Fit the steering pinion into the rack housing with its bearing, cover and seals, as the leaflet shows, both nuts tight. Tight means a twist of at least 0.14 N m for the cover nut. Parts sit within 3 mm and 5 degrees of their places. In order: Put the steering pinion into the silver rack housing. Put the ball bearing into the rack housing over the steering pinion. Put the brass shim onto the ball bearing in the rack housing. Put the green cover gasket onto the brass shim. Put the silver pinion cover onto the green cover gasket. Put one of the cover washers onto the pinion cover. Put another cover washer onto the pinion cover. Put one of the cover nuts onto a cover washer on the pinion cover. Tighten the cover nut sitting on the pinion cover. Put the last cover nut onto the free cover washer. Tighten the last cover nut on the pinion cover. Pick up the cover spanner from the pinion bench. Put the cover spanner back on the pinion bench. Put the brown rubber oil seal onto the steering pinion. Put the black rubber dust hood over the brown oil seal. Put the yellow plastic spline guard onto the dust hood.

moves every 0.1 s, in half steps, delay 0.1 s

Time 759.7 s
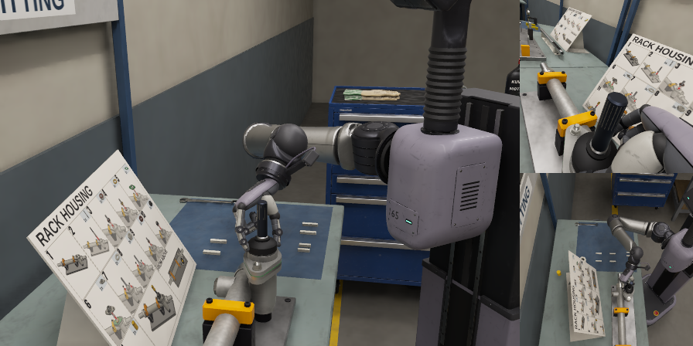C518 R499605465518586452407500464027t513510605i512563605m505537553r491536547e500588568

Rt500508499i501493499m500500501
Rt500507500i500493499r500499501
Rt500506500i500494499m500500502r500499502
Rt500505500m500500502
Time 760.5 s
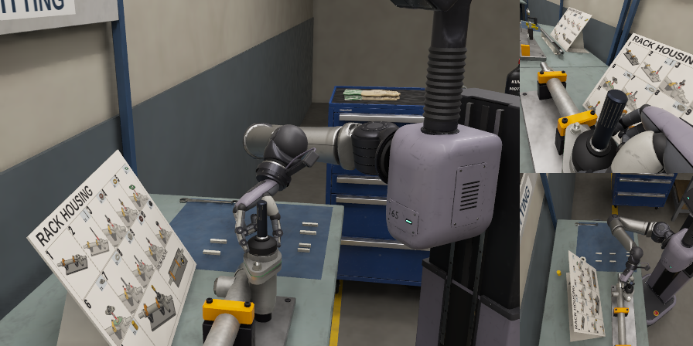C518 R499606465518586452407500464027t514511604i513564605m505537555r491535550e500588568

Ri500490499
Rt500510499m500500498r500501498
hold
Ri501490498
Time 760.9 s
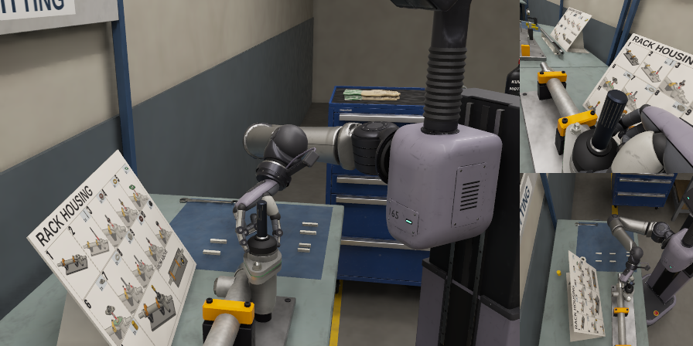C518 R499606465518586452407499464027t513511604i513564606m505537554r491536549e500588568

Rr500500499
Rm500500499
hold
hold
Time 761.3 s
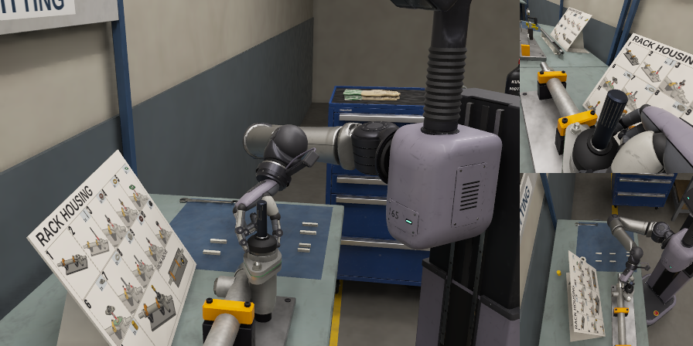C518 R499606465518586452407500464026t513511604i513564605m505537553r491536547e500588568

hold
hold
hold
Rt500508500i500494500
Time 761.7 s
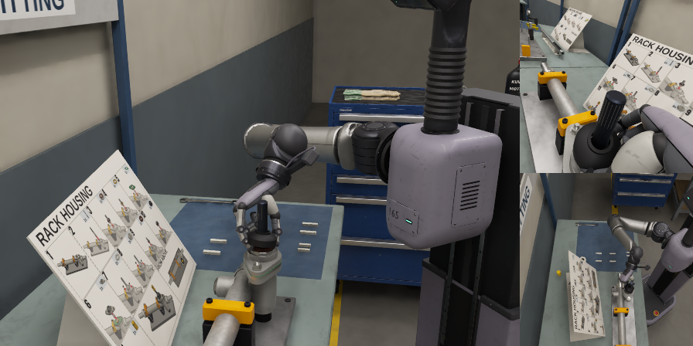C518 R499605465519585451407500464021t514514604i513558604m505538553r491536547e500588569

R503510494
Rt499506499i500494499
Rt499507499i500492498
hold
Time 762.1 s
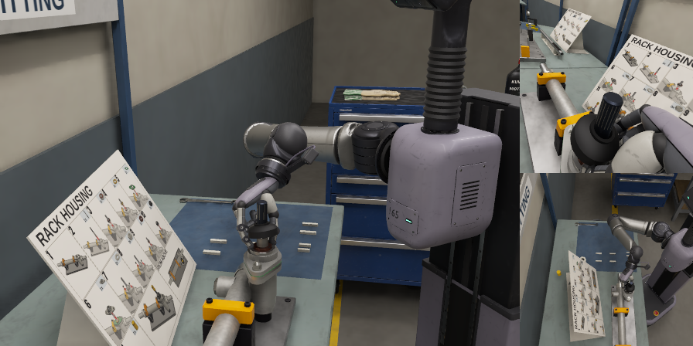C518 R499605466518585451407499464017t514518604i513558605m505537552r491536547e500588569

hold
hold
hold
hold
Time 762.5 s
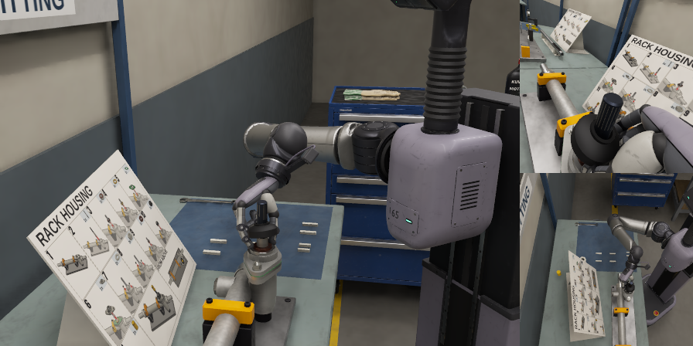C518 R499604465518585451407499464016t513518604i513557605m505537552r491536547e500588569

hold
hold
hold
hold
